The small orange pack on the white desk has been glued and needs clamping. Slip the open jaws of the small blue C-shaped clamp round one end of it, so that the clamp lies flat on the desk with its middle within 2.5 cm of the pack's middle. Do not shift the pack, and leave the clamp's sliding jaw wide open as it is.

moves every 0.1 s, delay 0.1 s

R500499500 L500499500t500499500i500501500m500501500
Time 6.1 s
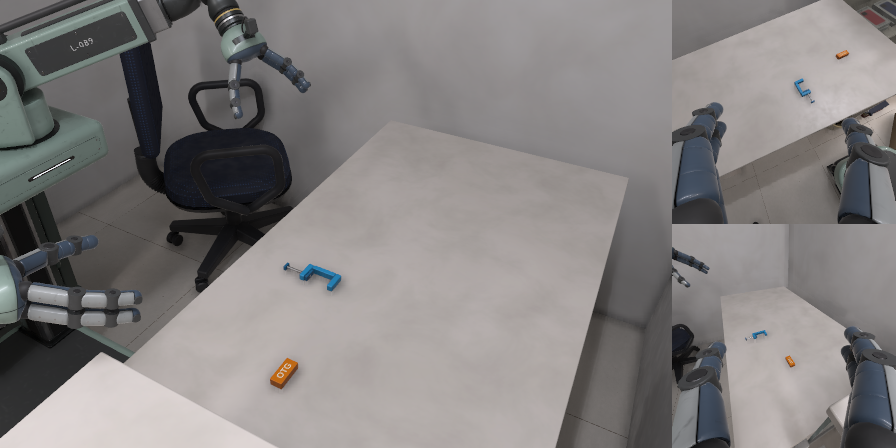C536 R432607372578529556559496420126t500425646i512574647m488574647e368592356 L467612507548571449419514444126t500575645i512426647m488426647e415576532

L503503497500499500500t500488500i500512500m500512500
L507509493500497500500i500512500m500512500
L513519484500495501500t500489500i500511500m500511500
L520530474499492501500t500493499i500511499m500511499
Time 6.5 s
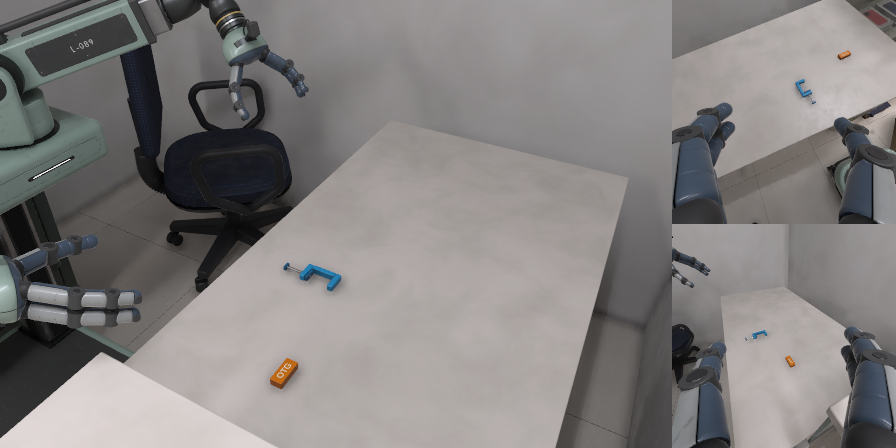C536 R432607372578529556559496420126t500425646i512574647m488574647e368592356 L468614506549571450420514442110t500564646i512437647m488437647e415577531

L524539465499490501500t500494500i500511500m500511500
L524545460499488500500t500494500i500511500m500511500
L522547457500488499500t500494500i500512500m500512500
L518548455500489498500t500493500i500512500m500512500
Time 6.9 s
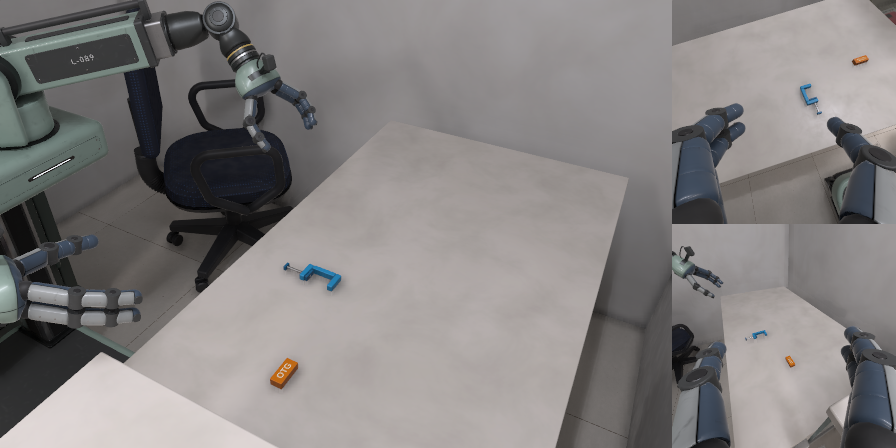C536 R432607372578529556559496420126t500425646i512574647m488574647e368592356 L476628495553571455427512433091t500557646i512449647m488449647e419586521

L514548453499490497500t500492500i500512500m500512500
L510548452499491496500t500491500i500510500m500510500
L505549451499492495500t500491500i500505500m500505500
L501550452499494495500t500491500i500504500m500504500
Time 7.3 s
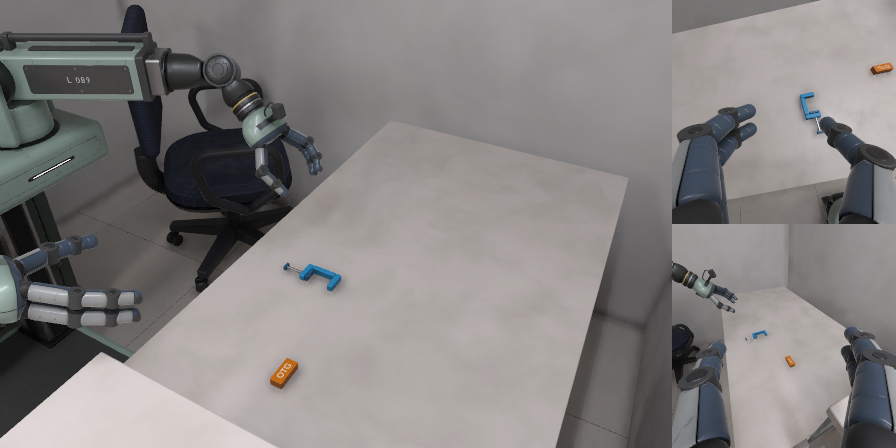C536 R432607372578529556559496420126t500425646i512574647m488574647e368592356 L481644479560569461435514425068t500548646i512462647m488462647e420599506

L497550456499495495500t500491500i500502500m500502500
L495548462499497495500t500499500i500504500m500504500
L494541472499498496500t500490498i500510498m500510498
L495532482t500495499i500504499m500504499
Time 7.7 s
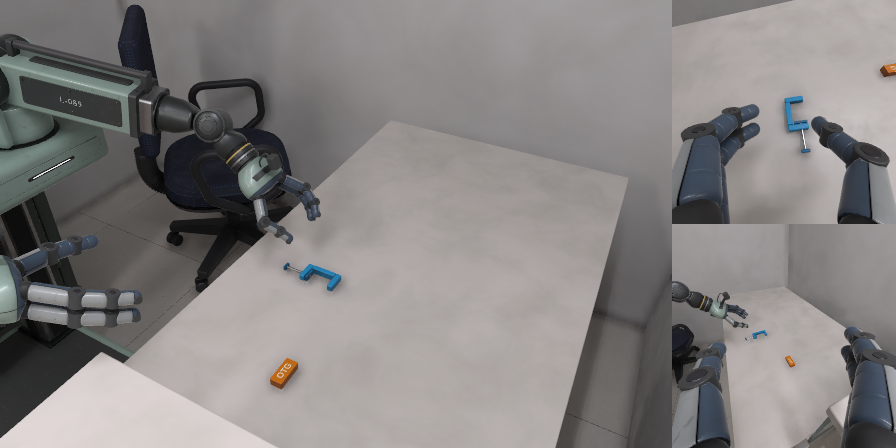C536 R432607372578529556559496420126t500425646i512574647m488574647e368592356 L481661465566565463440517422057t500540646i512466647m488466647e417614493

L496520491t500486498i500507499m500507499
L498510496t500501501i500494501m500494501
Li500494501m500494501
hold
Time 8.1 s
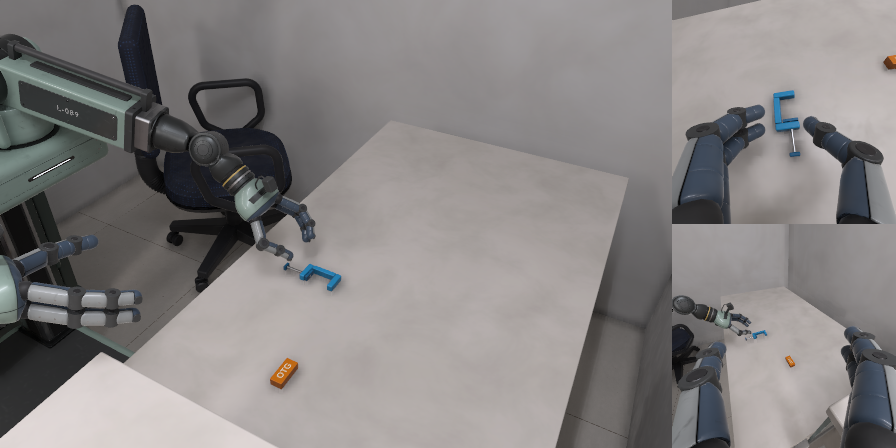C536 R432607372578529556559496420126t500425646i512574647m488574647e368592356 L480668462567564463441517421045t500532645i512469646m488469646e415622490

hold
hold
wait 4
L502504500
L505511499
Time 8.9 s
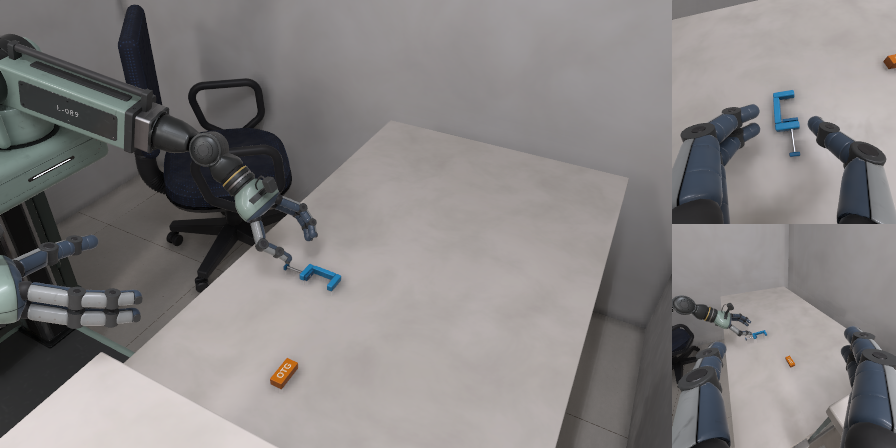C536 R432607372578529556559496420126t500425646i512574647m488574647e368592356 L480668462567564463441517421053t500536646i512465646m488465646e415622490

L508519498500499500500
L510525497
L510525496
L508522496
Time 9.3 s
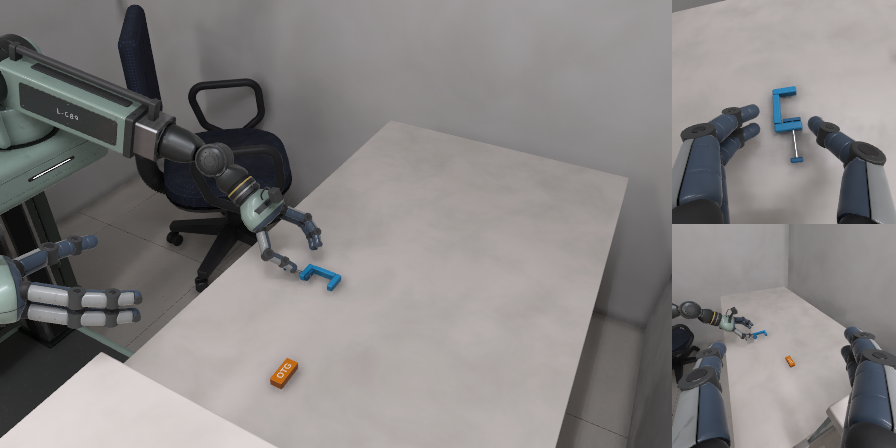C536 R432607372578529556559496420126t500425646i512574647m488574647e368592356 L483674461568564464441517421053t500536646i512465647m488465647e418626489

L505516497
L503510498
hold
hold
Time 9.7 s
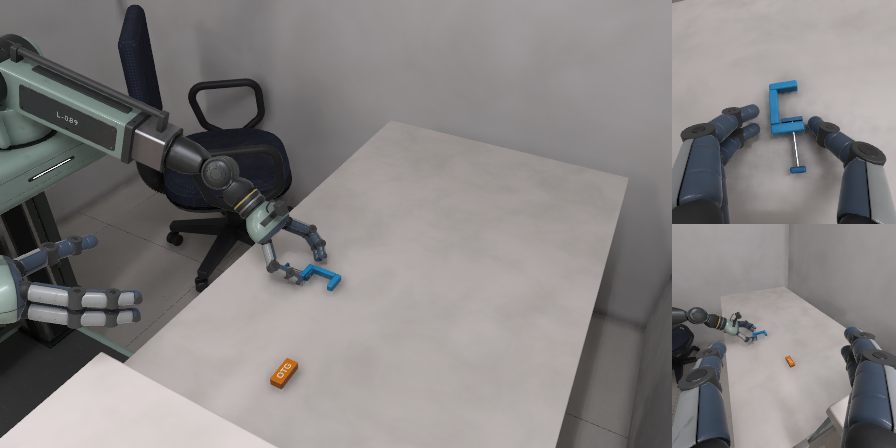C536 R432607372578529556559496420126t500425646i512574647m488574647e368592356 L484680460568564464442517421053t500536646i512465647m488465647e420631488

L500500500
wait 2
Lm500512501
Lm500518497
Lt500489499m500519495
Lt500487499m500519494
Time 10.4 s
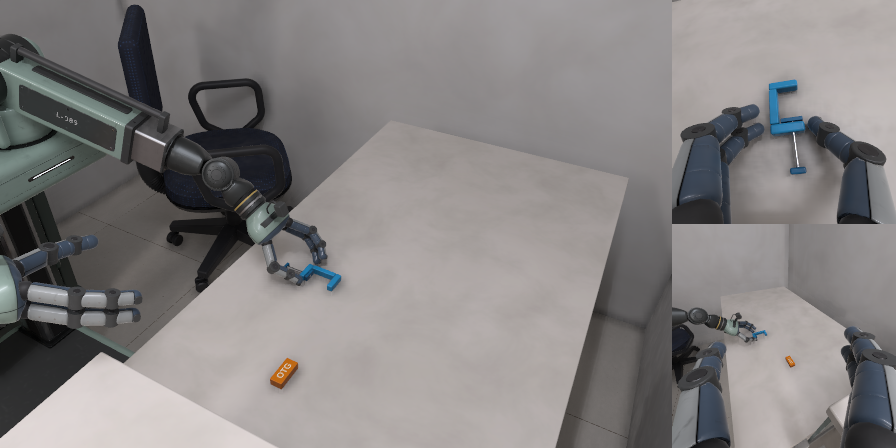C536 R432607372578529556559496420126t500425646i512574647m488574647e368592356 L485680460568564464442517421049t500536646i512465646m488474647e421632488

Lm500518492
hold
hold
Lt500490499
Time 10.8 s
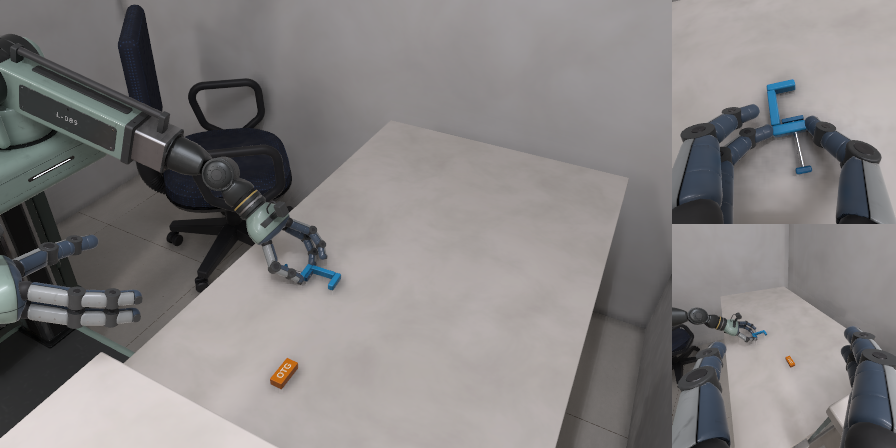C536 R432607372578529556559496420126t500425646i512574647m488574647e368592356 L485680460568564464442517421042t500532646i512465647m488482644e421632488

Lm500516494
Lm500515494
Lt500489498
hold
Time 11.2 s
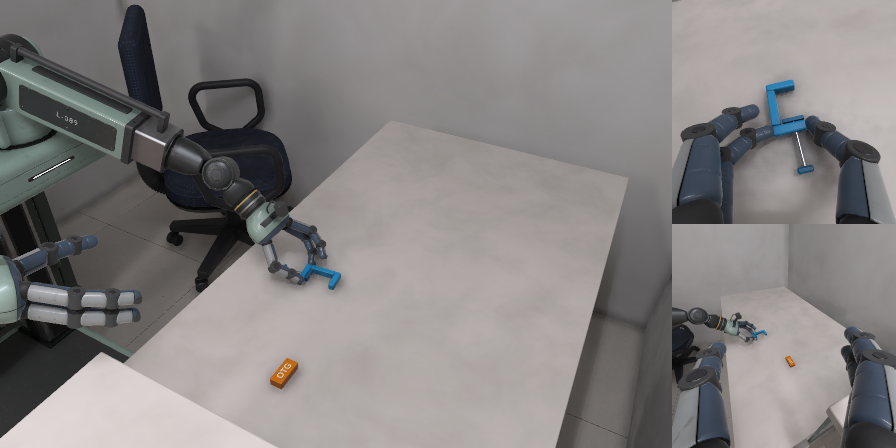C536 R432607372578529556559496420126t500425646i512574647m488574647e368592356 L484680460568564464441517421042t500532647i512465647m488482643e421632488

hold
L500493498
L500485495500501500500
L499475484499502500500
L498470470498503500500
L497473453498504499500
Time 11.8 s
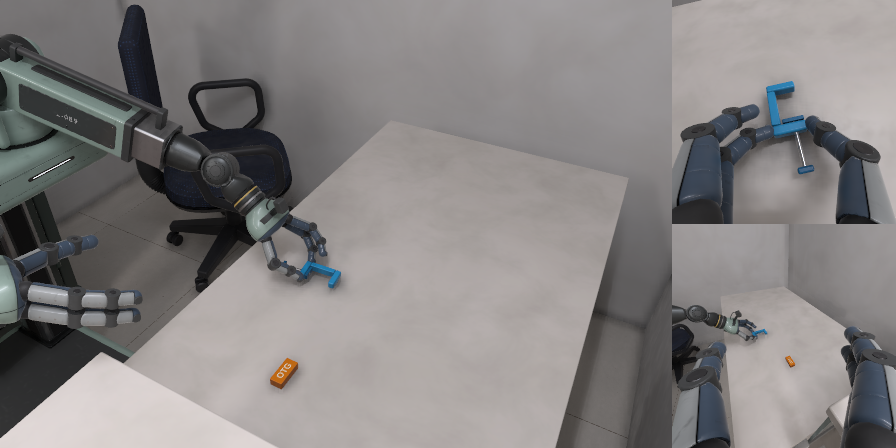C536 R432607372578529556559496420126t500425646i512574647m488574647e368592356 L484676458567564463441517421042t500532647i512465647m488482643e420629487

L496482441498504499500
L494493434497504499500
L492501432497504499500
L491508435497504498500
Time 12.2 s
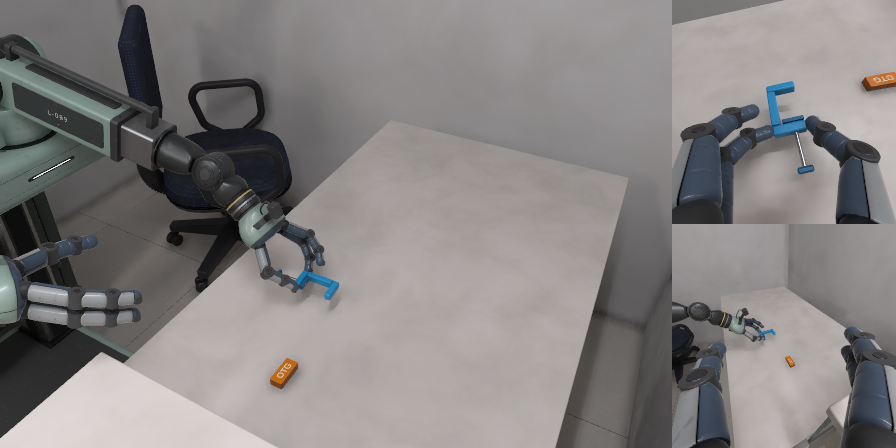C536 R432607372578529556559496420126t500425646i512574647m488574647e368592356 L483669440566563459438516423042t500532647i512465647m488482643e421624475

L490513442498504499500
L491514456498503499500
L492512470
L495507484
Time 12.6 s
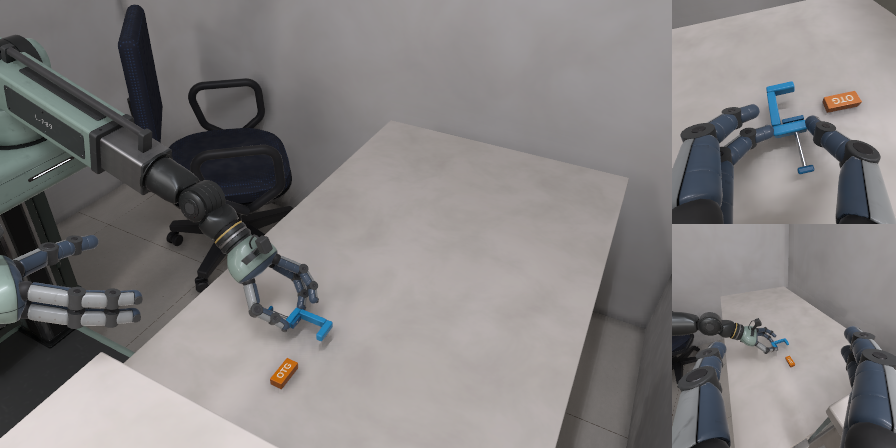C536 R432607371578529556559496420126t500425646i512574647m488574647e368592356 L481673420565561455435514426042t500532647i512465647m488482643e420629460

L497503493
hold
hold
hold
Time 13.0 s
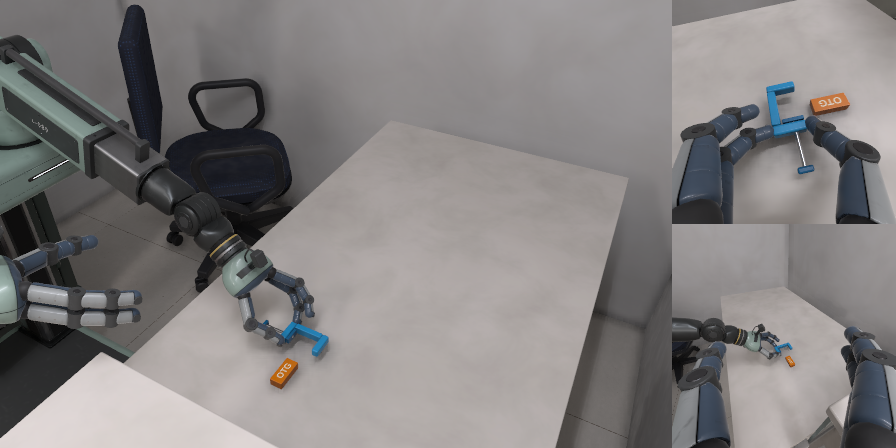C536 R432607371578529556559496420126t500425646i512574647m488574647e368592356 L479675416565560454434514426042t500532647i512465647m488482643e420631457

L499501499
L499503498
L497506496
L495508493
L493509490
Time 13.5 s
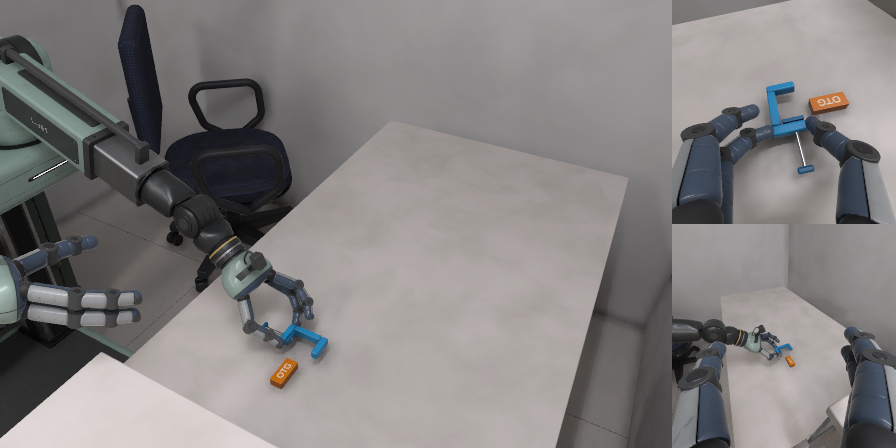C536 R432607371578529556559496420126t500425646i512574647m488574647e368592356 L479676416565560454434514426042t500532647i512465647m488482643e419631457

L492508487
L492506486
L491503486500501499500
L492502487
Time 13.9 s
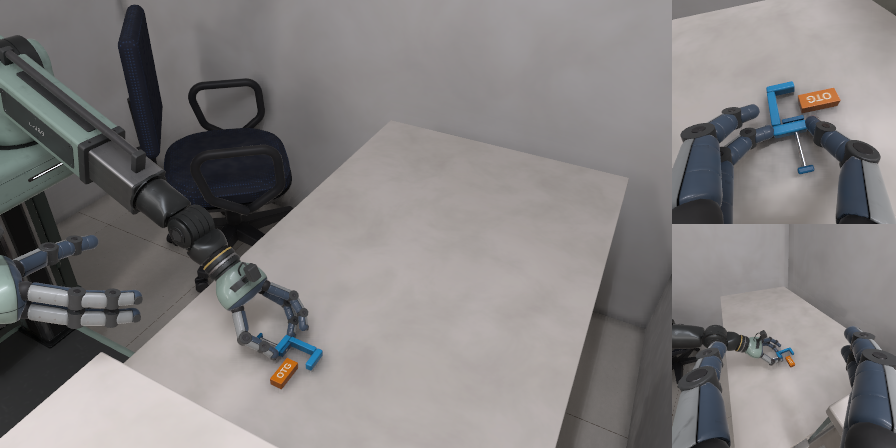C536 R432607371578529556559496420126t500425646i512574647m488574647e368592356 L477679412565560454434514426042t500532647i512465647m488482643e418634453

L493501489
L495501492
L497500495
L498499497
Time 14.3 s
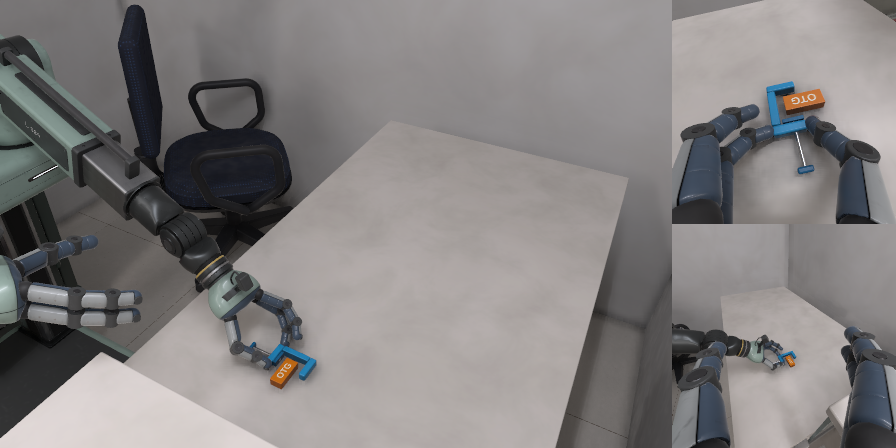C536 R432607371578529556559496420126t500425646i512574647m488574647e368592356 L474680408565560453434515427042t500532647i512465647m488482643e416635450

L499499499
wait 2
Lt500492499m500511496
Lt500497500m500504499
Lt500501500i500499500m500499500
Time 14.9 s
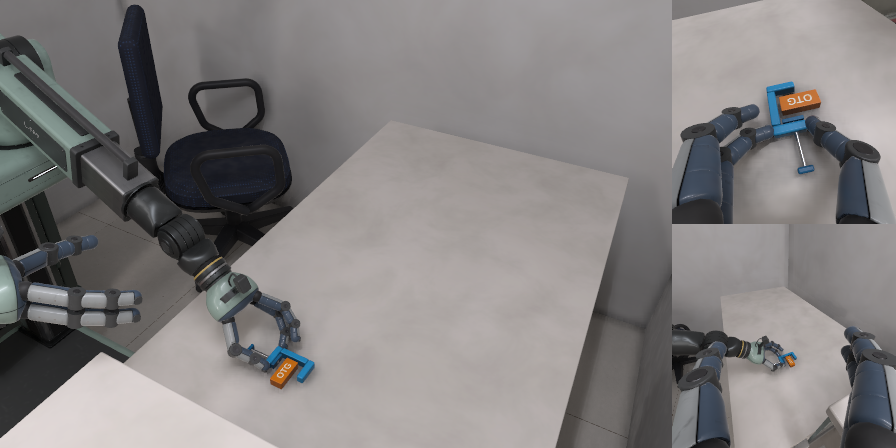C536 R432607371578529556559496420126t500425646i512574647m488574647e368592356 L474680407565560453434515427042t500533647i512465647m488482643e415635450

Lt500503500i500496500m500497500
Lt500505499i500494500m500495500
Lt500505499i500496500m500485502
Lt500503499i500501500
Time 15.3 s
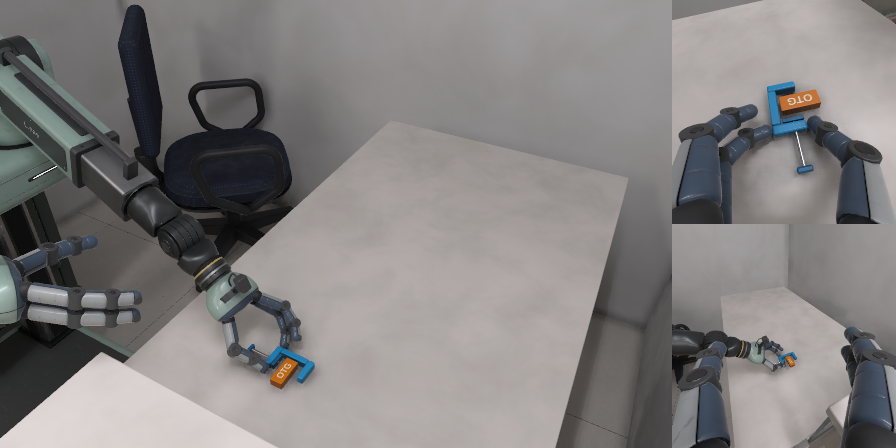C536 R432607371578529556559496420126t500425646i512574647m488574647e368592356 L474680407565560453434515427048t500536647i512462647m488479643e415635450

Lt500500499i500503500m500489502
L500499500m500495501
L500495500
L499489501
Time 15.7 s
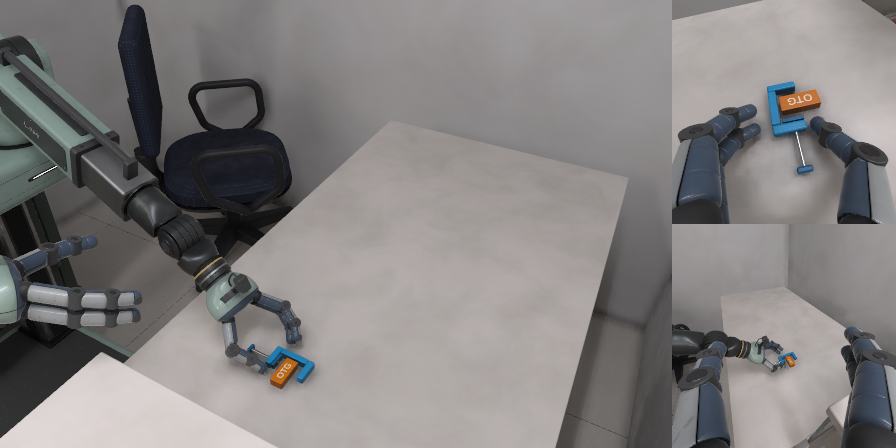C536 R432607371578529556559496420126t500425646i512574647m488574647e368592356 L474680407565560453434515427056t500538646i512463647m488466646e415635450

L498479502
L495469504
L489458509
L483453513
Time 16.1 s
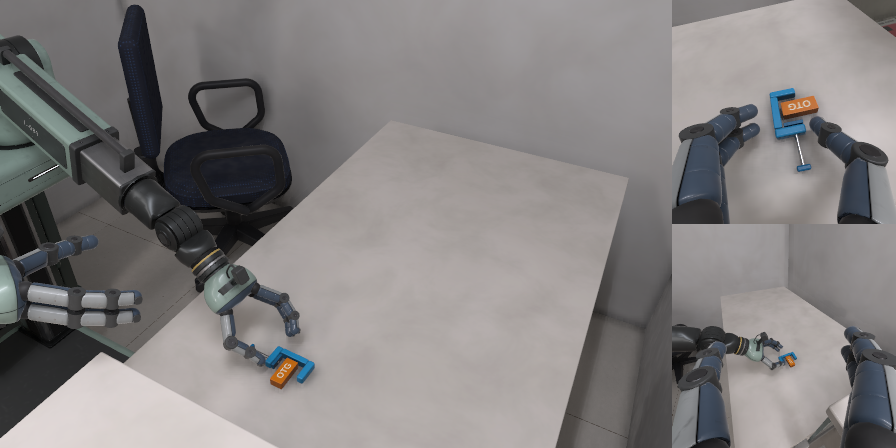C536 R432607371578529556559496420126t500425646i512574647m488574647e368592356 L473674407565560453434515427056t500538646i512463647m488465646e414630450

L477451518
L475455520
L478465518
L483475513
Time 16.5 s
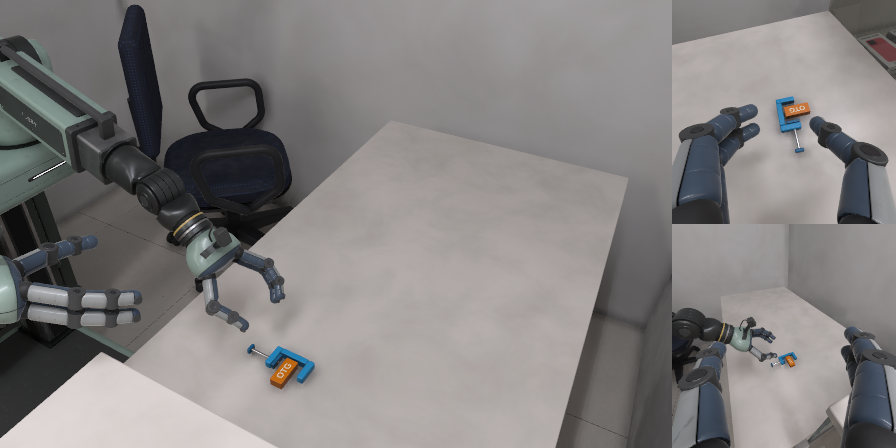C536 R432607371578529556559496420126t500425646i512574647m488574647e368592356 L466659413565560453434515427056t500538646i512463647m488465646e407617456

L490486508
hold
hold
hold
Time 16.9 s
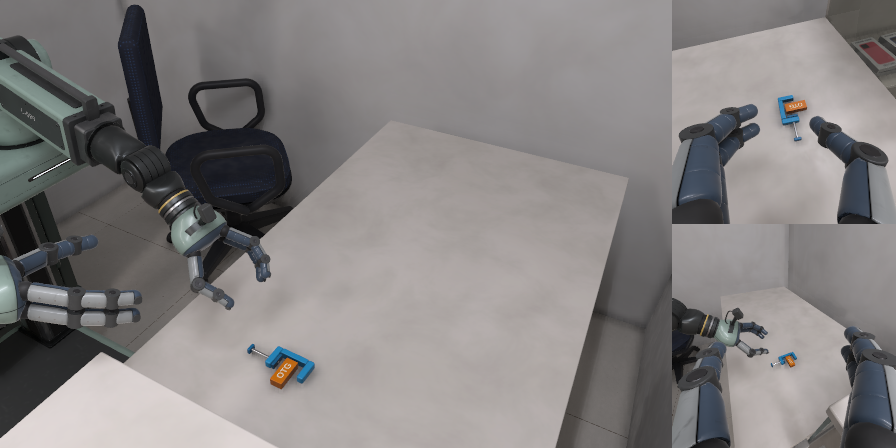C536 R432607371578529556559496420126t500425646i512574647m488574647e368592356 L462653416565560453434515427056t500538646i512463647m488465646e402612460

hold
hold
hold
hold
